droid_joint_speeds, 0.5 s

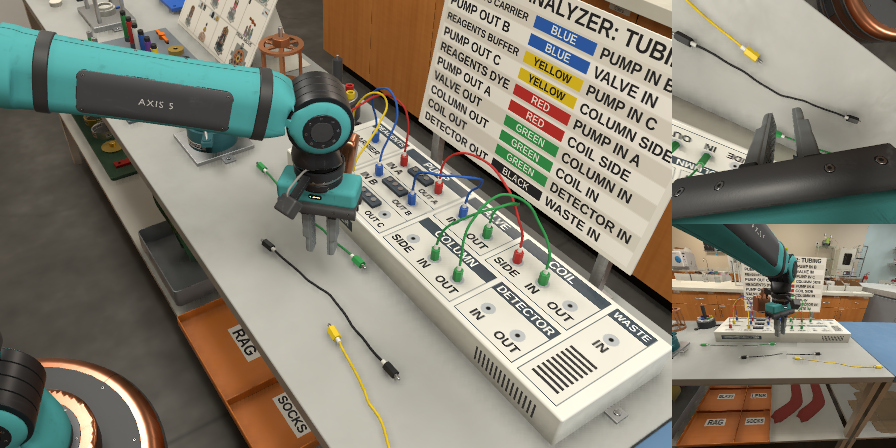R joints 30 -4 108 0 75 -67, 539 -280 119, 1 0 -100, -60 80 -1, 21. Camera 105 -848 769, 48 59 -65, 78 -63 0

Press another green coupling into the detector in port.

[-0.17, 0.03, 0.02, -0.29, -0.08, -0.34, 0.81]
